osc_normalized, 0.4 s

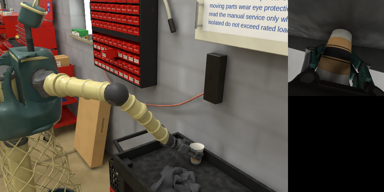R 778 -777 65, 81 -31 -50, 36 93 0, 75. Camera -282 -1775 981, 52 78 -36, 83 -56 0

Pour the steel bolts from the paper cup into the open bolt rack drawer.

[0.000, 0.004, 0.000, 0.000, 0.000, 0.000, -0.29]
